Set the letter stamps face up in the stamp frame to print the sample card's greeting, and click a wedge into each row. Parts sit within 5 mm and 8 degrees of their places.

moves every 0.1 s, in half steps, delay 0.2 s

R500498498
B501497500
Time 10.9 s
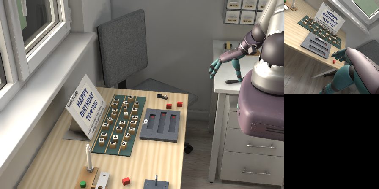C531 R588680591500600500404500529096t515488623i521606624m504606625r487607622l472604602e624549550

B504491500
R498500500 B509481500
B514471500
B518462500
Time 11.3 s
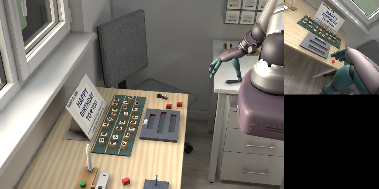C531 R587680594500600500404500529096t515488623i521606624m504606625r487607622l472604602e624549554

B521455500
B523449500
B525444500
B527440501
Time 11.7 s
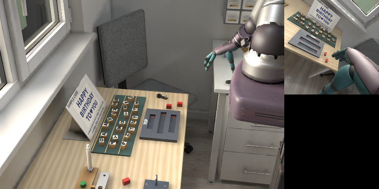C531 R584680615500600500404500529096t515488623i521606624m504606625r487607622l472604602e621549574

B529438501
B529438500
B528440500
B526443500
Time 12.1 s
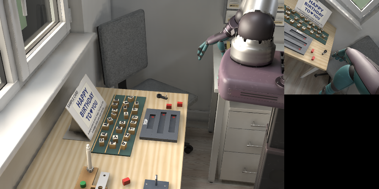C531 R580680644500600500404500529096t515488623i521606624m504606625r487607622l472604602e616549603

R501498496 B524447500
B522452500
B519459500
B515468500
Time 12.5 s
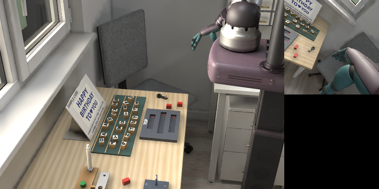C531 R576680669500600500404500529096t515488623i521606624m504606625r487607622l472604602e613549628

B510477500
B506486500
hold
hold
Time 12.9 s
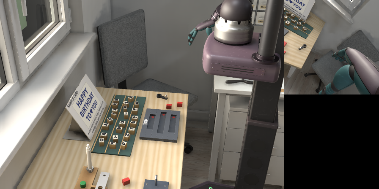C531 R575680681500600500404500529096t515488623i521606624m504606625r487607622l472604602e611549640

hold
hold
hold
hold
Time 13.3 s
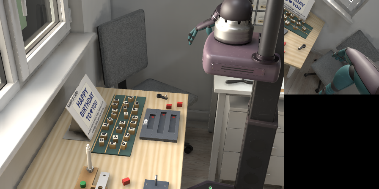C531 R575680681500600500404500529096t515488623i521606624m504606625r487607622l472604602e611549640

hold
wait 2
Ri499500500m500490500r500497501
Ri497500500m500466493r500476499l501488505
Ri495500500m501445471r501442481l504457504
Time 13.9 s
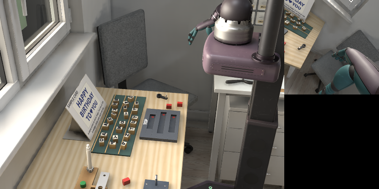C531 R575680681500600500404500529096t515488623i521606624m504606625r487607622l472604602e611549640

Ri495500500m502450457r502439455l507437481
Rm502471460r503460449l506448456
Rm501491479l503476456
Rm501497493l501497476
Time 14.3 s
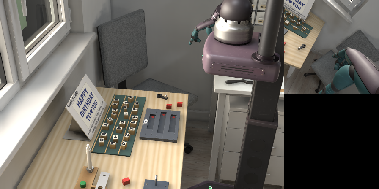C531 R575680681500600500404500529074t515488623i516605624m505548592r489544593l477550598e611549640

Rm500500495l500502493
Rm500500495r500500496l500501496
Rr500501497l500501497
Rl500500498
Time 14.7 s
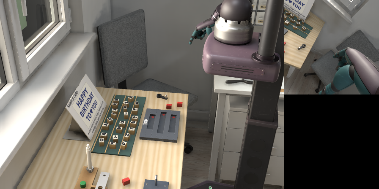C531 R575680681500600500404500529072t515488623i515605624m506544577r490540569l479539563e611549640

Rr500500499
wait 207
R496500497
R487500496500500502500
R472502495499498504500e486504510
R453504492497498506500e475506514
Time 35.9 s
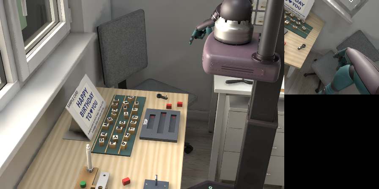C531 R575680681500600500404500529072t515488623i515605624m506544574r490540566l478539560e611549640

R435506487497496508500e464508520
R416508483494496511500e453512524
R399510476494496513500e444514529
R383514470491496515500e432518531
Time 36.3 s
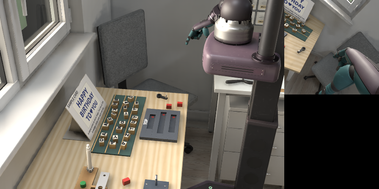C531 R567681680497600498404497527072t515488623i515605624m506544574r490540566l478539560e606550643

R373516462491496515500e422518531
R362518454491496515500e410522529
R356518443489496514500e398522527
R351522434489498514500e388528523
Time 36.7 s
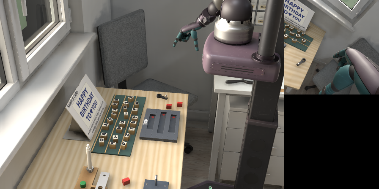C531 R546684674488599493404490525072t515488623i515605624m506544574r490540566l478539560e595553647

R351524423490498512500e380526516
R353530414490498510500e371532508
R360532405491498507500e365530497
R370536396491500505500e358532486
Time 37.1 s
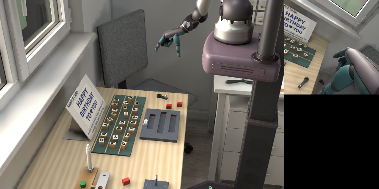C531 R525687665482598487404486525072t515488623i515605624m506544574r490540566l478539560e576557650

R379538390493500503500e356532473
R392542386496500499500e355534461
R406546384499502496500e357534449
R422548385499502492500e363532438
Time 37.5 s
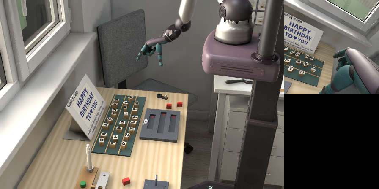C531 R504693649480596482404485525072t515488623i515605624m506544574r490540566l478539560e554562647

R436548387502502490500e369532427
R450548390506502489500e376532418
R465548397508500487500e385532411
R478548403510500488500e394532407
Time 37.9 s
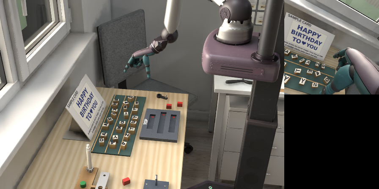C531 R492700631484597482404489525072t515488623i515605624m506544574r490540566l478539560e533568637

R487544412512500488500
R495540422515500486500
R502536431514500488500
R508532441514500488500
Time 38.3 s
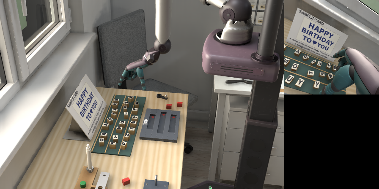C531 R488708616490599487403494525072t515488623i515605624m506544574r490540566l478539560e518572623

R510528451514500490500
R511522459514500490500
R512518468512500492500
R510512475509498493500
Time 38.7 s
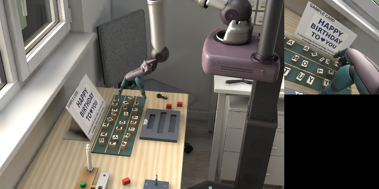C531 R489713607496600494403498525072t515488623i515605624m506544574r490540566l478539560e510576611

R509508483
R508504491505500497500
R505502497502500498500
hold
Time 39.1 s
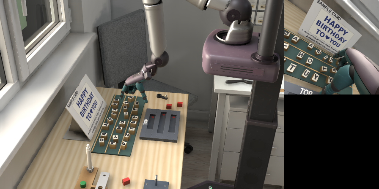C531 R490715603500600499403500524072t515488623i515605624m506544574r490540566l478539560e507577605

hold
hold
hold
hold
R504498501
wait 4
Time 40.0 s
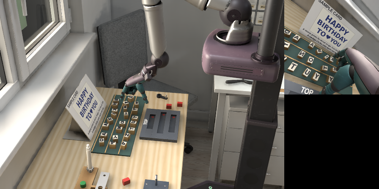C531 R491715603500600500403500524072t515488623i515605624m506544574r490540566l478539560e507577604

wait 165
R502506498t500502501i500494502
R502514498t500509503i500486504m500500499r500500499l501500499
R502524498t500505501i500492501m500500501r499500500l501500500
R502528498t500510501i500494500m500500501r500501500
R502530498t500506501i500498500m500500499l500500499
R504530499t500518502i500487501m500500497r500500497l500500498
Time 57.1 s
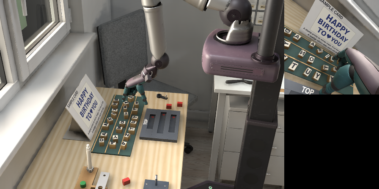C531 R491718603500600500403500524060t515494625i515594627m506544574r490540566l479539559e506580604

R504530499t500507500i500501498m500500499r500499500l500499500
R504530499t500506499i500503497m500500501r500500501l500500501
R502530498500502500500t500501498r500500502
R505530497t500505499i500498498
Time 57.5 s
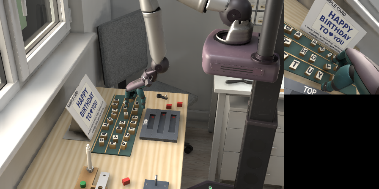C531 R491723603500600500403500524042t515508626i515585628m506544573r490540565l479539559e505585604

R502530498t500509500i500490500
R504530499t500511500i500488500
R504528499t500501500i500494500
R504526499t501513498i501487498m500500498r500500498l500500498
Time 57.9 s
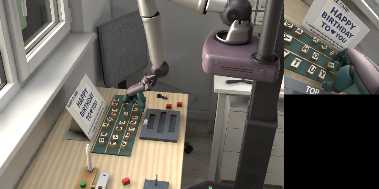C531 R491728602501600500403501525035t515513625i515583626m506544574r490540566l479539560e504590604

Rt500501500i500496500m500500501r500500499l501500500
R502510500t500502500m500500501r500500501
Rt500509499i500490499m500499500r500501500l501500500
Rt499499500i499501500m500500501r500500501l500500501
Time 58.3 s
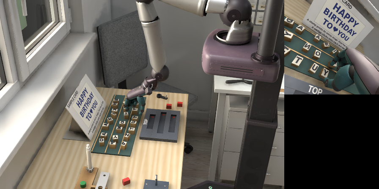C531 R492732602501600500403501525022t516521624i516573625m506544574r490540565l479539559e503594604

Rm500501500
Rm500501501
Rt500495500i500504500
R502504500
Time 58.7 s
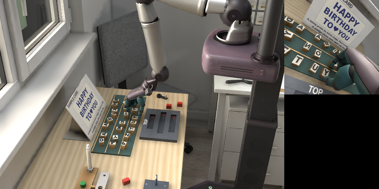C531 R491732602501600500403501525023t515521624i515573625m506544574r490540566l479539560e503594604

R502510500
R502516500
R502518500
R502520500
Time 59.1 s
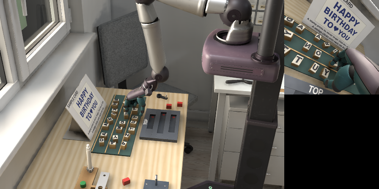C531 R491733602500600500403500525028t515517624i515576625m506544575r490540566l479539560e503596604

R502520500
R502520500
R504518501
R502514500
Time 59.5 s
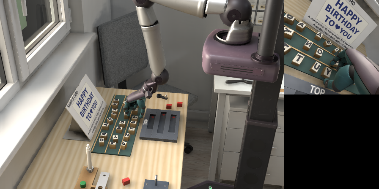C531 R491736602501600500403501525028t515517624i515576625m506544575r490540566l479539560e503599604

hold
R502502500
hold
Rt500506500i500496500
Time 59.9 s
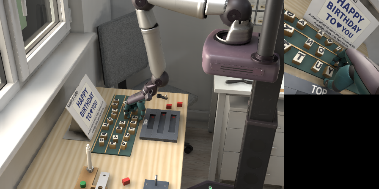C531 R491738602500600500403500525028t515517624i515576625m506544575r490540566l479539560e502601604

hold
Ri500496500
Rt500504500i500496500
Rt500504500i500496500
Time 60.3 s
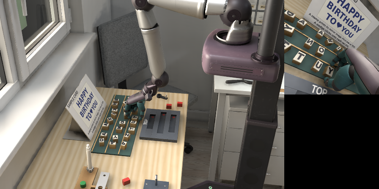C531 R491738602500600500403501525020t515523624i515572625m506544575r490540566l479539560e502601604

Ri500496500
Rt500504500i500496500
Rt500504500i500496500
Rt500504500i500496500
